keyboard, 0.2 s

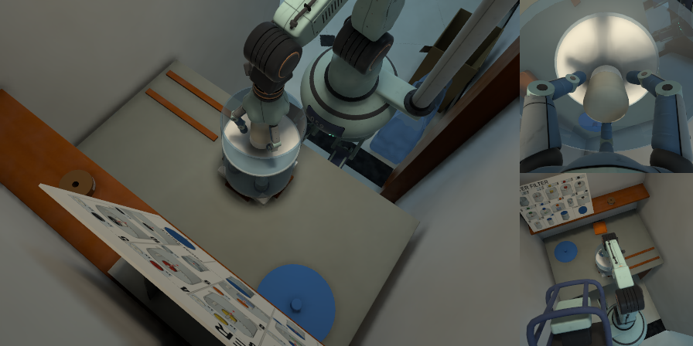R 46 711 431, 0 100 0, 99 0 -11, 67, tips 0 -41 146, 36 20 146, -36 21 146. Base. Camera 916, 5 91 42, 100 -6 0

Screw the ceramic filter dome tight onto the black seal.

> q23 x18 thumb 0 11 0 index -10 -6 0 middle 10 -6 0
